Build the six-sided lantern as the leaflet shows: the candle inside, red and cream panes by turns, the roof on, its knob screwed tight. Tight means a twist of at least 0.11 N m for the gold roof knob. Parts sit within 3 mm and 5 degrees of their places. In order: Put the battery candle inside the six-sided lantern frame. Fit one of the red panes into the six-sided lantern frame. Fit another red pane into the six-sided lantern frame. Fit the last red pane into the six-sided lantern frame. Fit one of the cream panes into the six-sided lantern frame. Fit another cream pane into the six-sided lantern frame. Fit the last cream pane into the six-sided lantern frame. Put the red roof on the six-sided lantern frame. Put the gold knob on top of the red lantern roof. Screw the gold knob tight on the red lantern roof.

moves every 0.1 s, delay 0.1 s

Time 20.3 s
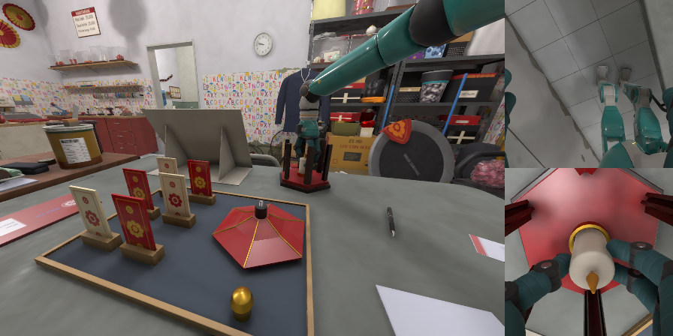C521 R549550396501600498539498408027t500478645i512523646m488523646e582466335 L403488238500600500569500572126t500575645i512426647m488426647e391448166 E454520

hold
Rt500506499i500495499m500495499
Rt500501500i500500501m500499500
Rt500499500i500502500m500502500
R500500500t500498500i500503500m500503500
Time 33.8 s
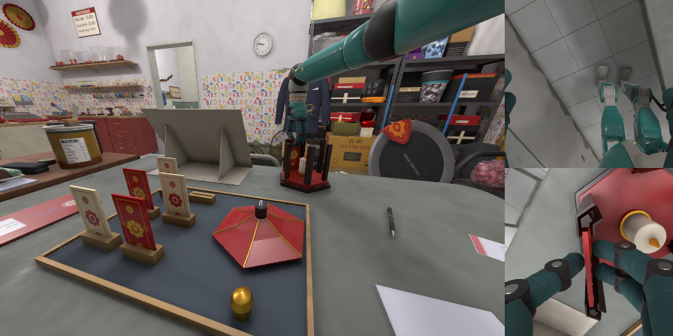C521 R543536411501600500538500407009t500487645i512512647m488513646e565471340 L403488238500600500569500572126t500575645i512426647m488426647e391448166 E454520

hold
hold
R500498500t500499500
R499491501
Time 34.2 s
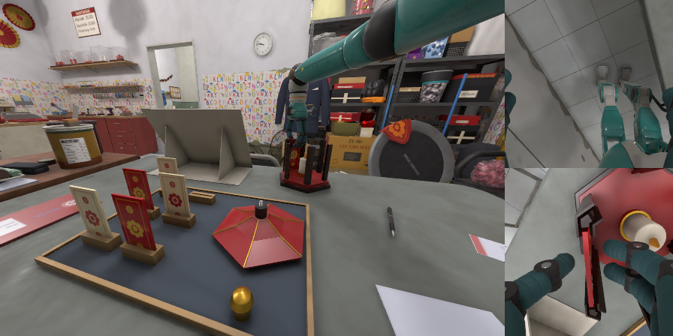C521 R543536411501600500538500407025t500479645i512520647m488521646e565471340 L403488238500600500569500572126t500575645i512426647m488426647e391448166 E454520

R498481501
R496468497500501500500
R490462491500502500500
R477472480500504500500
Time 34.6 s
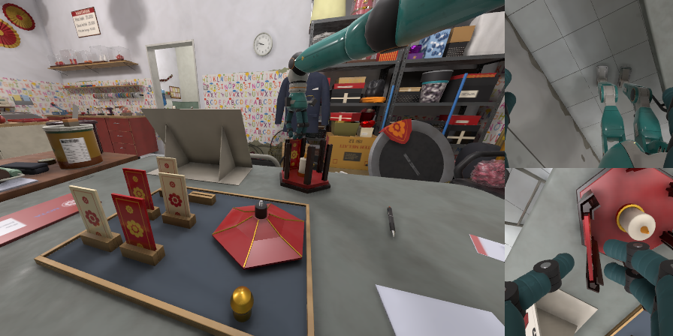C521 R541525410501600500537500407025t500478645i512521647m488521646e565467340 L403488238500600500569500572126t500575645i512426647m488426647e391448166 E454520

R465487470500506500500
R461497464500508500500
R461501462500508500500
R460501462499508501500
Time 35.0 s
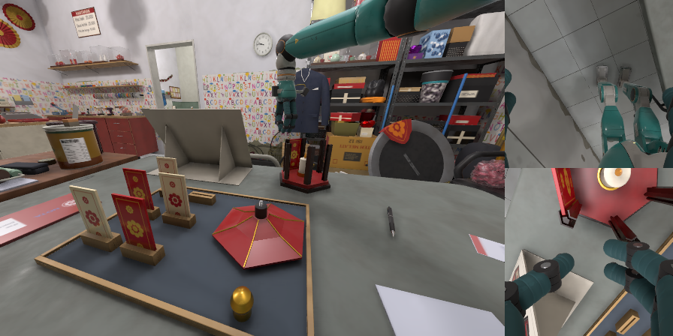C521 R527520397501600501528501404025t500478645i512521647m488521646e572462338 L403488238500600500569500572126t500575645i512426647m488426647e391448166 E454520

R460500463499508501500
R459500463499508501500
R459501463499508500500
R459502465499508500500
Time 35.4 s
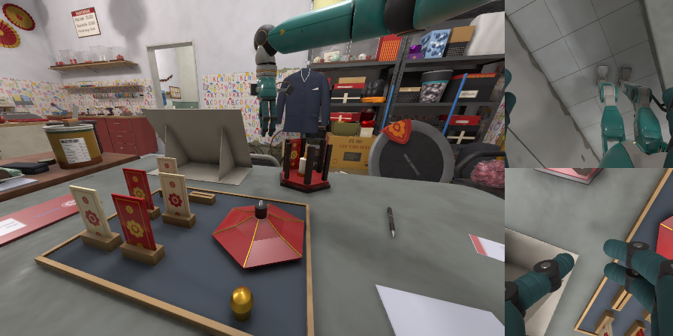C521 R510520381501600501517501401025t500478645i512521647m488521646e571461338 L403488238500600500569500572126t500575645i512426647m488426647e391448167 E454520

R459503468500508500500e479501505
R458503470500508501500
R456503470499508501500
R454503471499508500500
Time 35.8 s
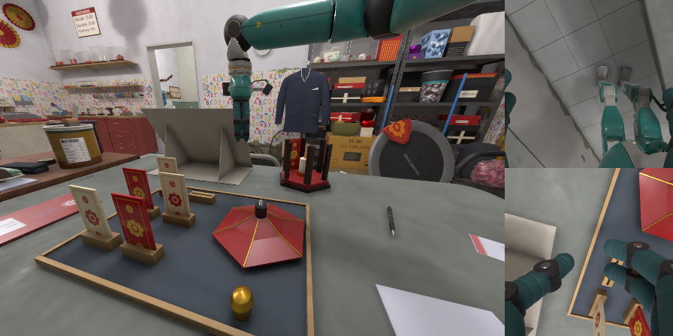C521 R492521367501600501505500400025t500478645i512521647m488521646e563462340 L403487238500600500569500572126t500575645i512426647m488426647e391448167 E454520

R452504473500508500500
R451506474500507500500
R452506476500507501500
R454506477500508501500
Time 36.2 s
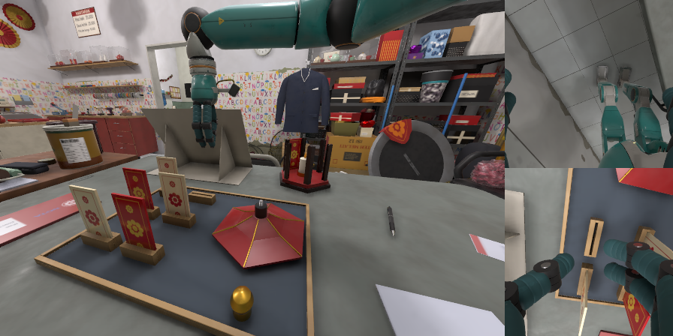C521 R471523356501600500494500400025t500478645i512521647m488521646e547465341 L403487238500600500569500572126t500575645i512426647m488426647e391448167 E454520

R454507479500508500500
R453508479500508500500
R452507478500507501500
R452507480500507501500
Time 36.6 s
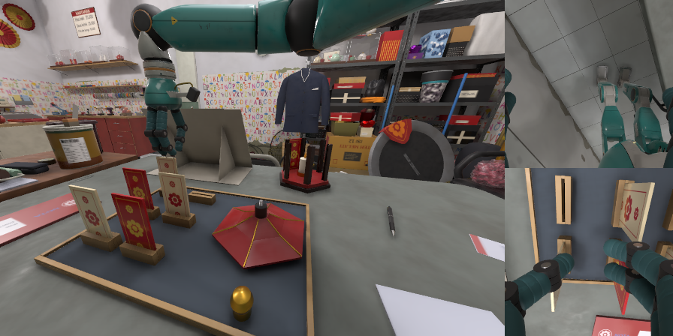C521 R451526346501600500482500402025t500478645i512521647m488521646e528469338 L403487238500600500569500572126t500575645i512426647m488426647e391448167 E454520

R455507484501507500500
R465505487501506500500
R478502491
R490501496500501501500
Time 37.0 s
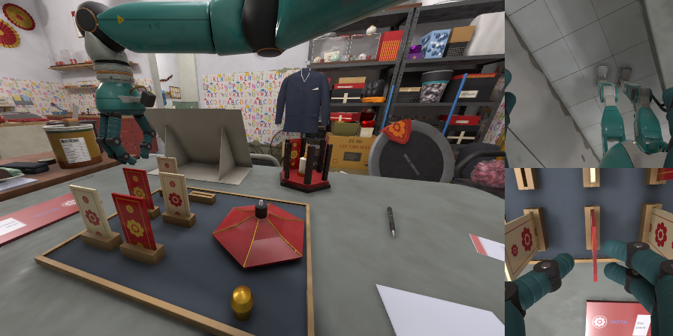C521 R434529339501600500473500404025t500478645i512521647m488521646e509471331 L403487238500600500569500572126t500575645i512426647m488426647e391448167 E454520

hold
hold
hold
R499506501500501500500
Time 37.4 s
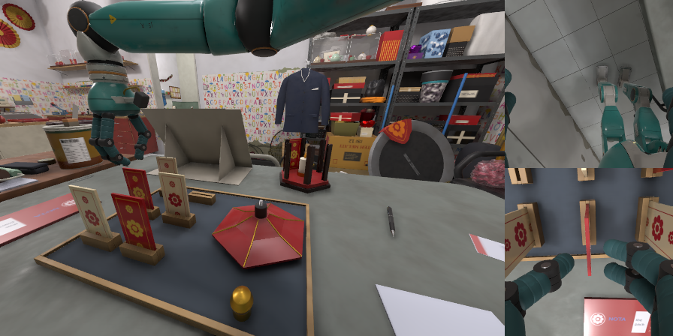C521 R433529339500600500473500404025t500478645i512521647m488521646e507471329 L403487238500600500569500572126t500575645i512426647m488426647e391448167 E454520

R499512501500502500500t500504499i500496499m500497499
R499519501t500502500i500497500m500497500
R500521501t500504499i500496499m500497499
R500520500t500500501i500500501m500499501
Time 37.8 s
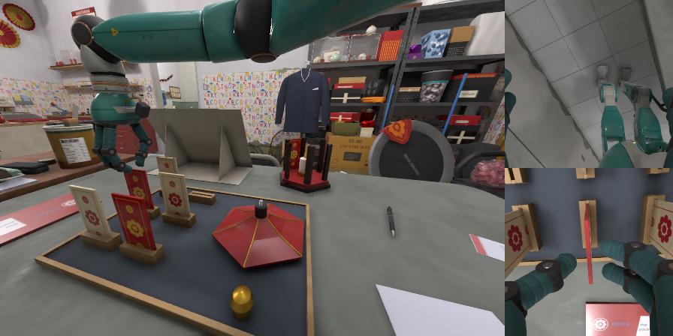C521 R432535339500600500471500404021t500481645i512518646m488519646e506473329 L403487238500600500569500572126t500575645i512426647m488426647e391448167 E454520

R500514500t500504499i500497499m500497499
R501507500t500499501i500501501m500500501
Ri500501500
hold
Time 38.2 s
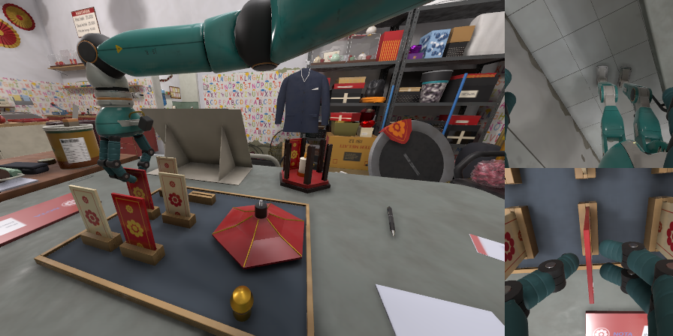C521 R433540339500600500471500404018t500482645i512517646m488518646e506477329 L403487238500600500569500572126t500575645i512426647m488426647e391448167 E454520

hold
Rt500505500i500495500m500495500
Ri500495500
Rt500505500i500495500m500494500
Rt500505500i500495500m500494500
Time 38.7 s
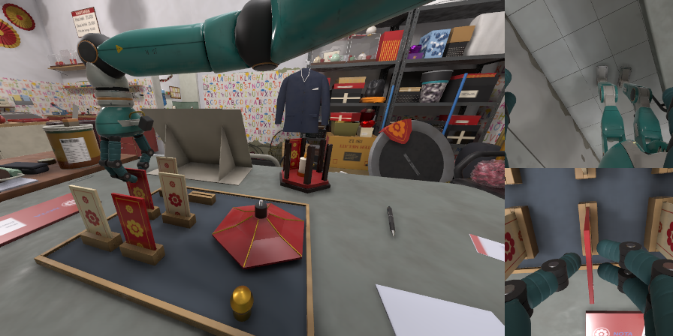C521 R433540339500600500471500404012t500485645i512514647m488514647e506477329 L403487238500600500569500572126t500575645i512426647m488426647e391448167 E454520

Rt500505500i500495500m500494500
Rt500505500i500495500m500494500
Rt500505500i500495500m500494500
Rt500500499i500495500m500499499
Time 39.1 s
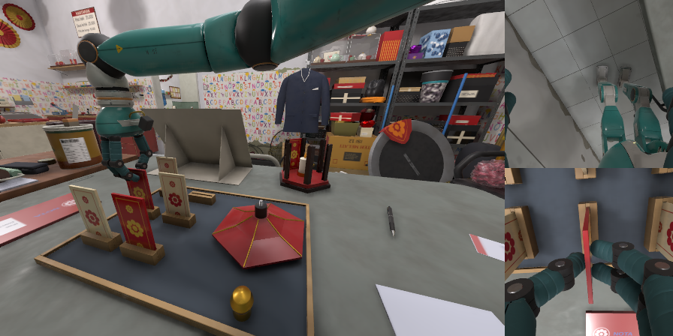C521 R433540339500600500471500404002t500490646i512509647m488509647e506477329 L403487238500600500569500572126t500575645i512426647m488426647e391448167 E454520

Rt500504498i500497499m500496498
Rt500511495i500494497m500491496
R500496500t500517492i500490494m500488494
R500486501i500489494m500487494
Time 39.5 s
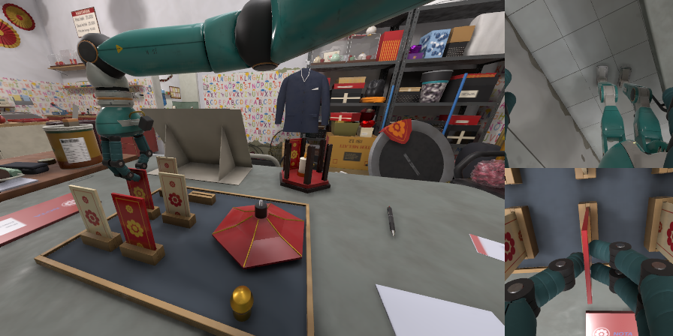C521 R433540339500600500471500404000t500491645i512508647m488507647e506477329 L403487238500600500569500572126t500575645i512426647m488426647e391448167 E454520

R499473501t500516492
R498462502
R498454501
R500450500
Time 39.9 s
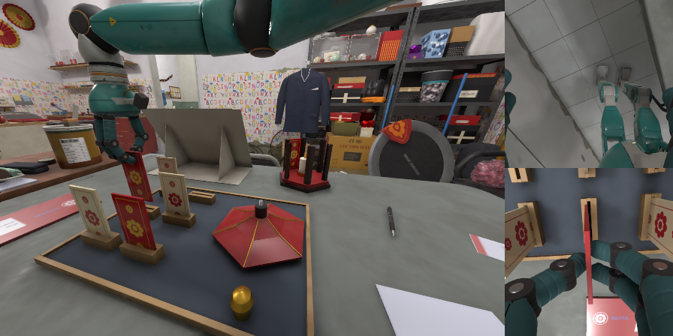C521 R432527340500600500471500404000t500492645i512507646m488507647e506471329 L403487238500600500569500572126t500575645i512426647m488426647e391448167 E454520

R505449500
R510449502500501500500
R520456508500502500500
R533469514499503500500
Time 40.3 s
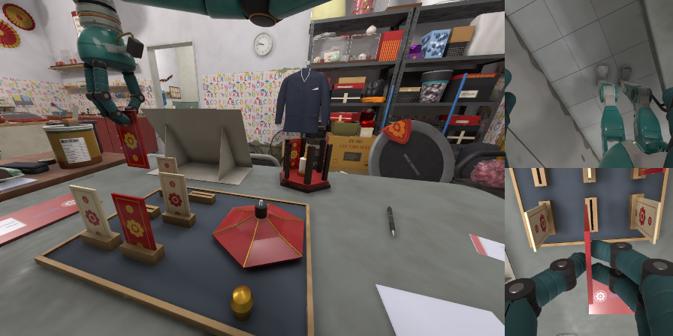C521 R435505340500600500470500405000t500492645i512507646m488507647e507460329 L403487238500600500569500572126t500575645i512426647m488426647e391448167 E454520

R544482518499505500500
R549492519499505500500
R550497519499505500500e549496515
R551498518499505500500
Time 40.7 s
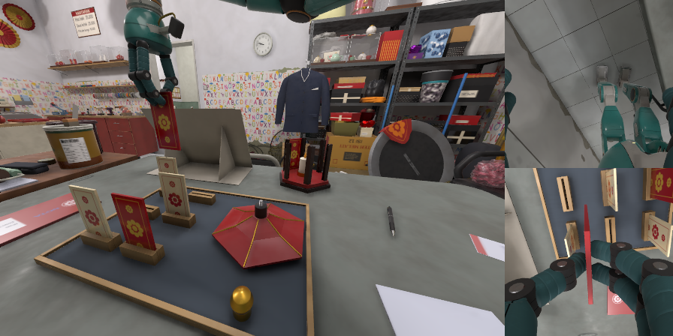C521 R454498348499600499464499407000t500492645i512507646m488507647e524456336 L403487238500600500569500572126t500575645i512426647m488426647e391448166 E454520

R552498517499505500500
R554500517498505500500
R554499517499505500500
R551499517499504500500
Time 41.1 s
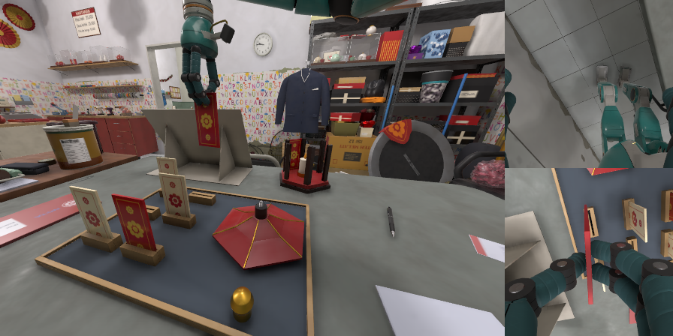C521 R476498356498600498457497410000t500492645i512507646m488507647e546456340 L403488238500600500569500572126t500575645i512426647m488426647e391448166 E454520

R549499518499504500500
R549500521499505500500
R548500521499505500500
R548500519499505500500
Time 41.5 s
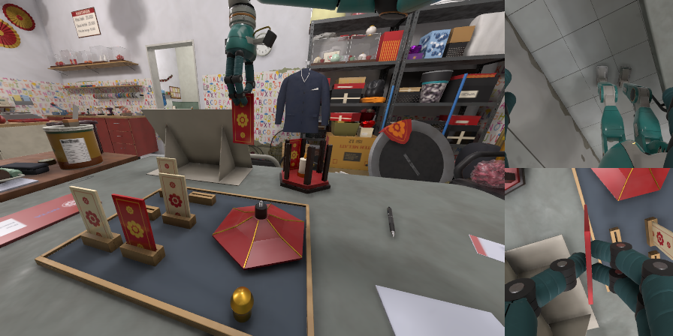C521 R498498364498600497451496413000t500492645i512507646m488507647e565455338 L403488238500600500569500572126t500575645i512426647m488426647e391448166 E454520

R549500518499505500500
R552501518499505500500
R551501517499505500500
R549501516500505500500
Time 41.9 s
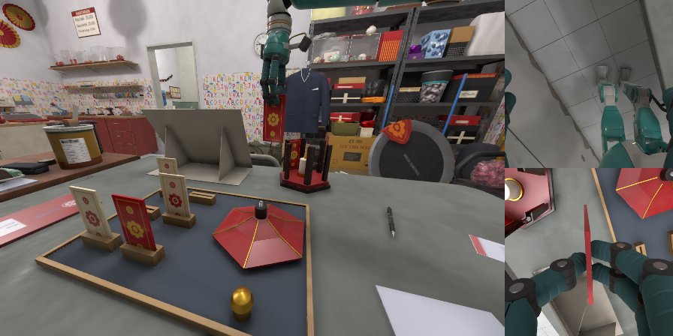C521 R519498372497600496445495417000t500492645i512507646m488507647e580452333 L403488238500600500569500572126t500575645i512426647m488426647e391448166 E454520

R541501514500504500500
R531500511
R518499506500501499500
hold
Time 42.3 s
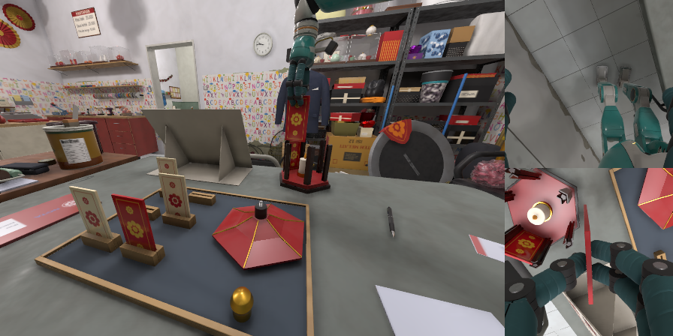C521 R535499377496600496441494420000t500492645i512507646m488507647e590450328 L403488238500600500569500572126t500575645i512426647m488426647e391448166 E454520

hold
hold
R500500500
R501500501
R505503506
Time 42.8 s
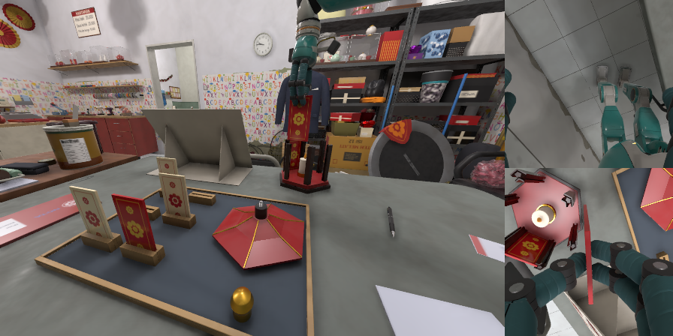C521 R536498377497600496440495420000t500492645i512507646m488507647e590450327 L403488238500600500569500572126t500575645i512426647m488426647e391448166 E454520

R509506510501500501500
R508509510
R506511508501500500500
R502511505
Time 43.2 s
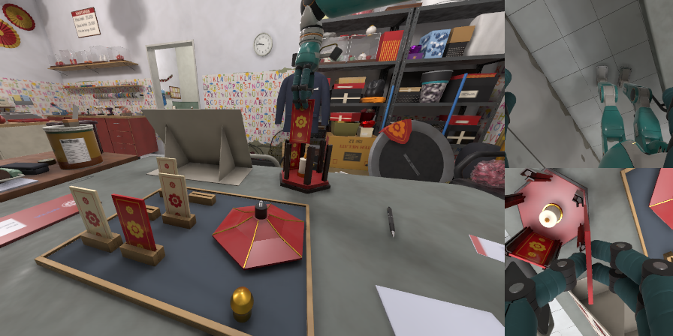C521 R539501381496600497440495420000t500492645i512507646m488507647e591450327 L403488238500600500569500572126t500575645i512426647m488426647e391448166 E454520

R500511502
R500517501
R501524500
R501529500
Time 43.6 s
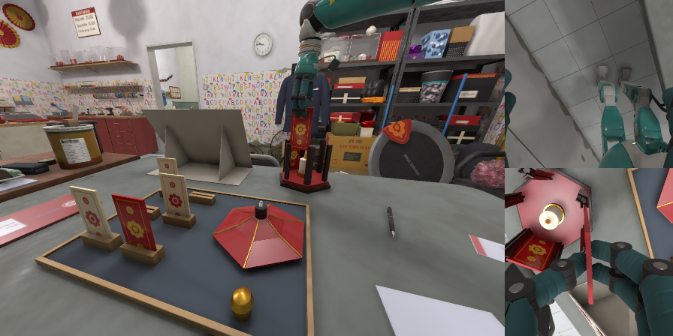C521 R539508382497600497440496420000t500492645i512507646m488507647e591451328 L403488238500600500569500572126t500575645i512426647m488426647e391448166 E454520

R501532501
R501533501
R501533500
R501533499
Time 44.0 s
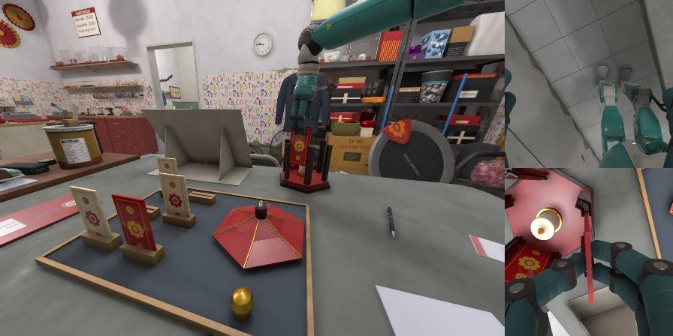C521 R540521382496600497441495420000t500492645i512508646m488507647e591453328 L403488238500600500569500572126t500575645i512426647m488426647e391448166 E454520

R501532499
R500526500
R501518499
R501509499
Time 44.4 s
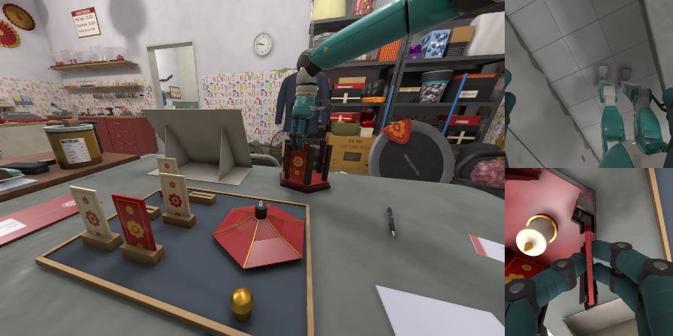C521 R540534382496600497441496420000t500492645i512508646m488507647e590456329 L403488238500600500569500572126t500575645i512426647m488426647e391448166 E454520

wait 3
R500500500t500508497i500494498m500493498
Rt500501500i500499500m500499500
Rt500498500i500501500m500501500
Rt500497500i500503500m500503500
Rt500497499i500504499m500504499
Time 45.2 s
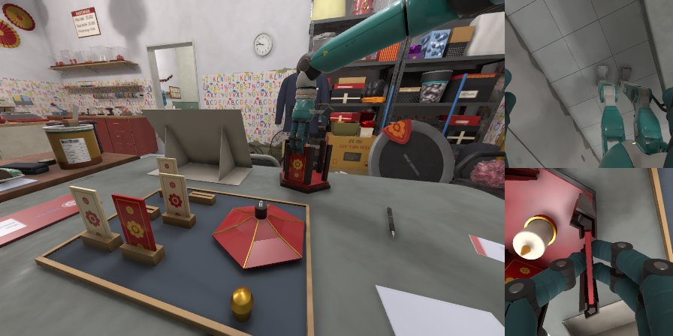C521 R540535382496600497441496420001t500490646i512509647m488509647e590457330 L403488238500600500569500572126t500575645i512426647m488426647e391448166 E454520

Rt500492500i500508500m500509500
R500500500t500490500i500510500m500511500
hold
Rt500495500
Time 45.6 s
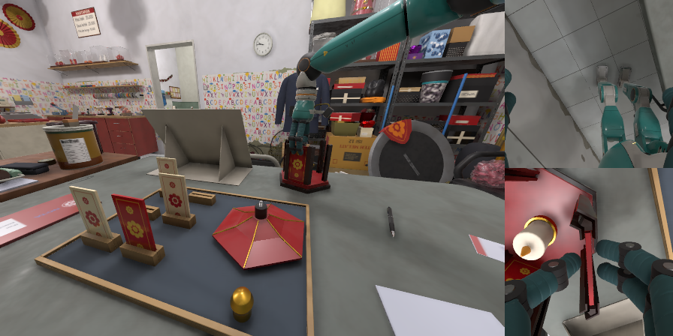C521 R540535382497600497440496420016t500483645i512516646m488517647e590457330 L403488238500600500569500572126t500575645i512426647m488426647e391448166 E454520

hold
R500495500i500501500
R499486501
R497474498500499500500
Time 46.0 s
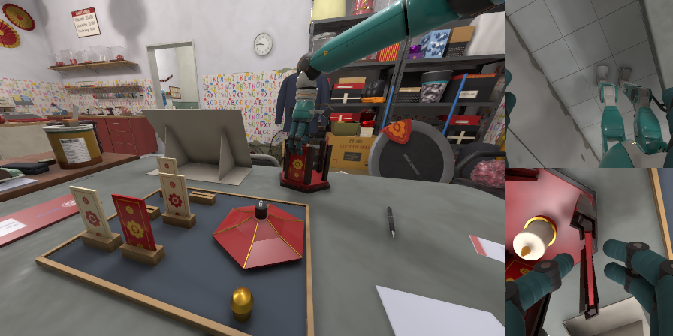C521 R540535382497600497441496420026t500478645i512520646m488521647e590457330 L403488238500600500569500572126t500575645i512426647m488426647e391448166 E454520

R493465492
R482467483500498500500
R467482473500496500500
R457495467500495499500e490499505
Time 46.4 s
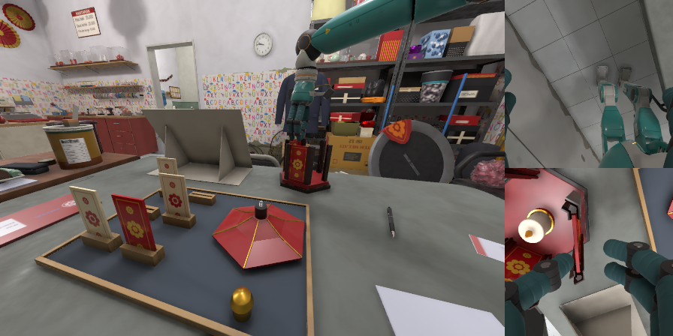C521 R536522378496600497442496419026t500478645i512521646m488521647e591453328 L403488238500600500569500572126t500575645i512426647m488426647e391448166 E454520

R455501465500495499500
R456501464500495500500
R458501462500495500500
R457500462500495500500
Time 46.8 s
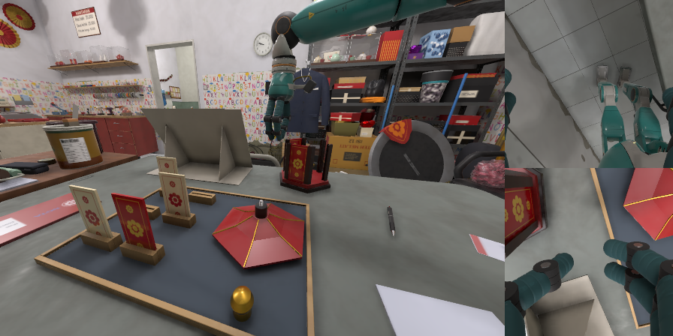C521 R518521364498600498448497415026t500478645i512521646m488521647e585454331 L403488238500600500569500572126t500575645i512426647m488426647e391448167 E454520

R456500463500495500500
R456500465500495500500
R458499467500495500500
R459500466500495500500e461508511
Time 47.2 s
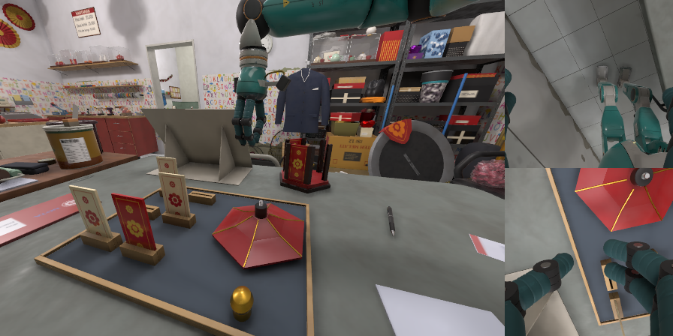C521 R499521348498600498455498411026t500478645i512521646m488521647e574458337 L403488238500600500569500572126t500575645i512426647m488426647e391448167 E454520

R459503464500495500500e459507509
R458506463500495499500e455507507
R459507463501495500500e453508504
R459509463500496500500
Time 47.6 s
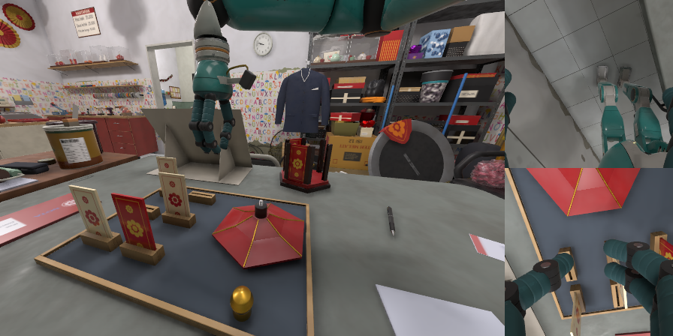C521 R481521333499600499461499408026t500478645i512521646m488521647e556461341 L403487238500600500569500572126t500575645i512426647m488426647e391448166 E454520

R458509464500496500500
R456507465500495500500
R457507466501495500500
R464506471501496500500
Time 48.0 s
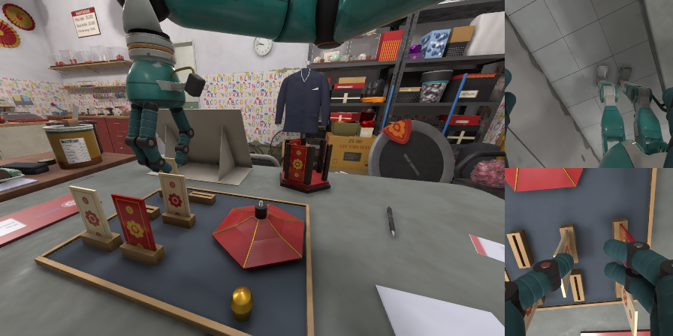C521 R463525317500600499468499405026t500478645i512521646m488521647e535466340 L403488238500600500569500572126t500575645i512426647m488426647e391448166 E454520

R474505480500497500500
R485504488500498501500
R494502495
hold
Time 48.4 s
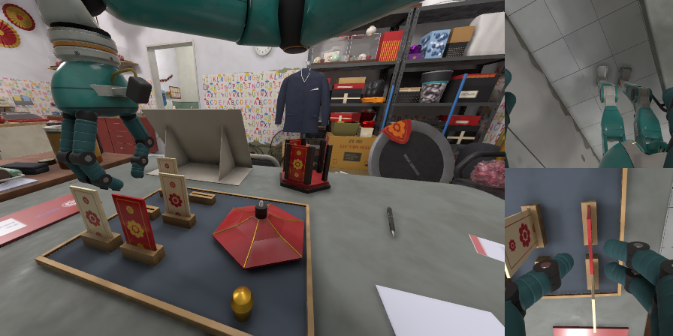C521 R452528308500600500472500404026t500478645i512521646m488521647e521468336 L403488238500600500569500572126t500575645i512426647m488426647e391448167 E454520

hold
R500507501t500502500i500499500m500498499
R500514501t500507498i500495499m500494498
R501521501499501500500t500502499i500499499m500497499
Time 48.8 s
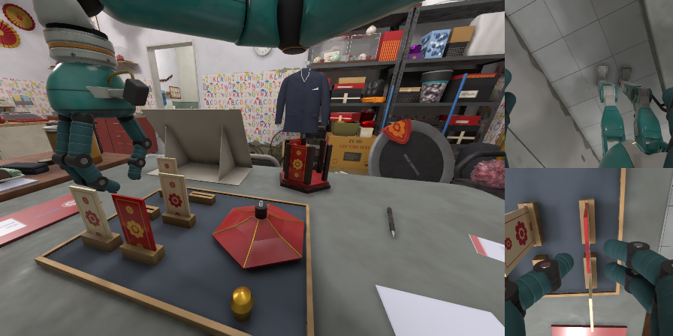C521 R451529307500600500472500404025t500478645i512521646m488521647e520469336 L403488238500600500569500572126t500575645i512426647m488426647e391448166 E454520

R501525500t500507498i500494499m500494499
R500523500t500501500i500499500m500500501
R499516500t500506498i500495499m500496499
R499508500t500497502i500502501m500502501
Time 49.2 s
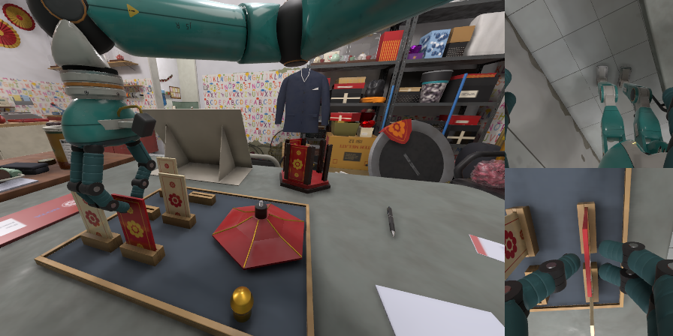C521 R451538307500600499471499404014t500484644i512516645m488516646e520474336 L403488238500600500569500572126t500575645i512426647m488426647e391448166 E454520

Rt500496502
hold
hold
Rt500505500i500496500m500495500
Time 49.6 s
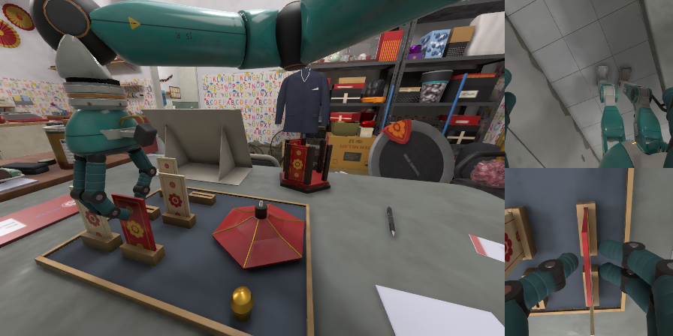C521 R451540307500600499471499404019t500481645i512518646m488517647e520475336 L403488238500600500569500572126t500575645i512426647m488426647e391448166 E454520

hold
Rt500505500i500495500m500495500
Rt500505500i500496500m500495500
Rt500505500i500496500m500495500
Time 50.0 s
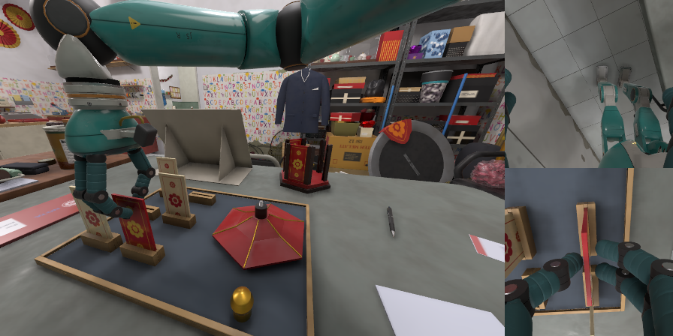C521 R451540307500600499471499404009t500487645i512513646m488512647e520475336 L403488238500600500569500572126t500575645i512426647m488426647e391448166 E454520

Rt500505500i500495500m500495500
Rt500505500i500495500m500495500
Rt500500499i500495500m500499500
Rt500503498i500498499m500497498
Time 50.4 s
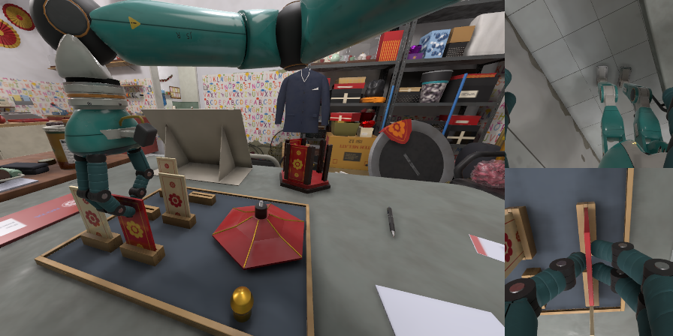C521 R451540307499600499471499404001t500490646i512509647m488509648e520475336 L403488238500600500569500572126t500575645i512426647m488426647e391448166 E454520

R500501500t500510495i500495497m500492496
R500496500t500516493i500491496m500489495
R500487500t500517492i500489495m500488495
R499473501
R499459501m500487495
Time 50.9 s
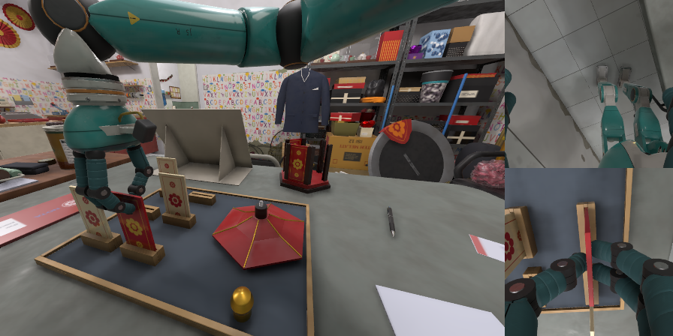C521 R451538307500600499471499404000t500492645i512508646m488508647e520474336 L403488238500600500569500572126t500575645i512426647m488426647e391448166 E454520

R499450500e499471499
R499446500t500515493m500487494
R502447502500501499500
R508449507500503499500
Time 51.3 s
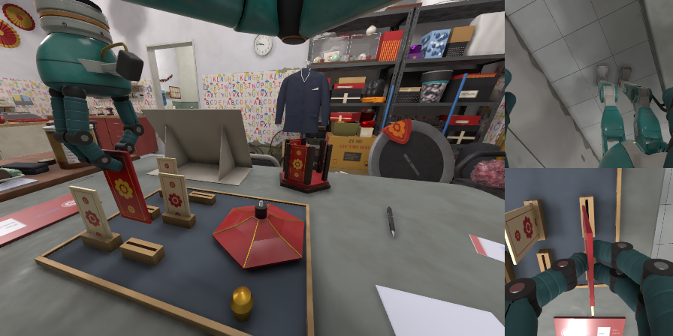C521 R451518307499600499471499404000t500492645i512508646m488508647e520463336 L403488238500600500569500572126t500575645i512426647m488426647e391448166 E454520

R518457514500506500500
R530470522500510500500
R539484528500513500500
R544494531499515500500
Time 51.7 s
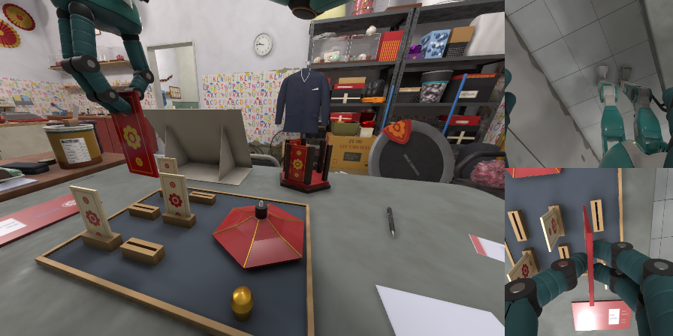C521 R458500313499600500463499407000t500492645i512508646m488508647e528455337 L403488238500600500569500572126t500575645i512426647m488426647e391448166 E454520

R546500532499515500500
R545501532499515500500
R544501532499515499500
R544500532500515499500
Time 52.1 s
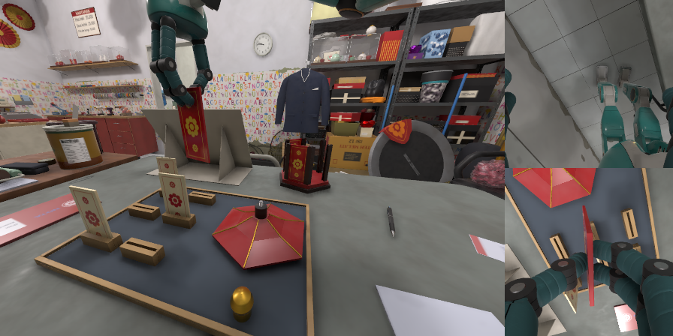C521 R477499327498600499444498417000t500492645i512508646m488508647e551454340 L403488238500600500569500572126t500575645i512426647m488426647e391448166 E454520

R545499532500515500500
R546499531500515500500
R545500531500514500500
R544500532500514500500
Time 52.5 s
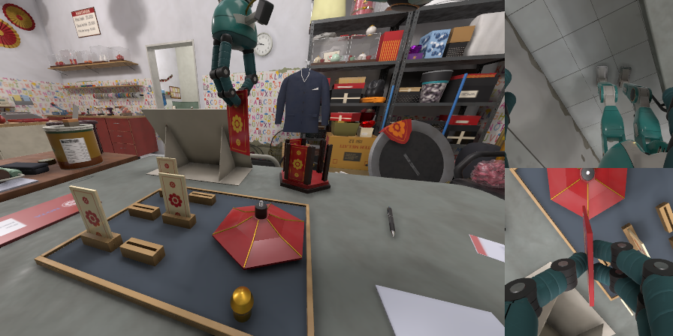C521 R496499340498600498426497432000t500492645i512508646m488508647e571452336 L403488238500600500569500572126t500575645i512426647m488426647e391448166 E454520

R543500533500515500500
R545500532500515500500
R546500529499515500500
R546499527500515500500
